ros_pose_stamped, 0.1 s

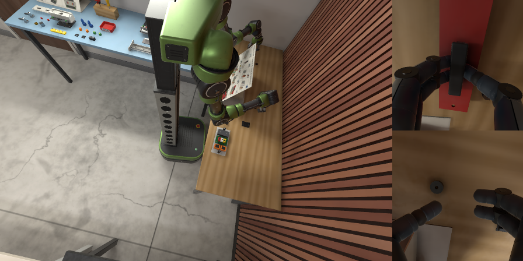R 540 48 76, 17 0 -98, 11 -99 2, 38, tips 0 -28 130, 12 27 131, -12 27 131. L 527 652 52, 0 1 -100, 99 -12 0, 6, tips 0 12 143, 12 -11 145, -12 -12 145. Base. Camera 16 -640 1069, 7 40 -91, 99 8 11
right_pose: {position: {x: 0.5400, y: 0.0477, z: 0.0761}, orientation: {x: 0.995, y: 0.054, z: 0.087, w: 0.003}}
right_gripper: {position: 0.0380}
right_thumb: {thumb_x: 0.0000, thumb_y: -0.0278, thumb_z: 0.1297}
right_index: {index_x: 0.0115, index_y: 0.0272, index_z: 0.1306}
right_middle: {middle_x: -0.0115, middle_y: 0.0273, middle_z: 0.1308}
left_pose: {position: {x: 0.5272, y: 0.6519, z: 0.0523}, orientation: {x: -0.748, y: -0.664, z: -0.001, w: 0.003}}
left_gripper: {position: 0.0063}
left_thumb: {thumb_x: 0.0000, thumb_y: 0.0119, thumb_z: 0.1431}
left_index: {index_x: 0.0115, index_y: -0.0114, index_z: 0.1454}
left_middle: {middle_x: -0.0115, middle_y: -0.0116, middle_z: 0.1454}
base: {forward: 0.0000, left: 0.0000, turn_left: 0.000}

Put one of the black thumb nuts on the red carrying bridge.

right_pose: {position: {x: 0.5415, y: 0.0888, z: 0.0450}, orientation: {x: 1.000, y: -0.007, z: 0.008, w: 0.001}}
right_gripper: {position: 0.0384}
right_thumb: {thumb_x: 0.0000, thumb_y: -0.0280, thumb_z: 0.1298}
right_index: {index_x: 0.0115, index_y: 0.0271, index_z: 0.1306}
right_middle: {middle_x: -0.0115, middle_y: 0.0275, middle_z: 0.1309}
left_pose: {position: {x: 0.5271, y: 0.6518, z: 0.0530}, orientation: {x: -0.748, y: -0.664, z: -0.001, w: 0.003}}
left_gripper: {position: 0.0000}
left_thumb: {thumb_x: 0.0000, thumb_y: -0.0032, thumb_z: 0.1361}
left_index: {index_x: 0.0115, index_y: 0.0064, index_z: 0.1365}
left_middle: {middle_x: -0.0115, middle_y: 0.0048, middle_z: 0.1383}
base: {forward: 0.0001, left: -0.0002, turn_left: 0.000}
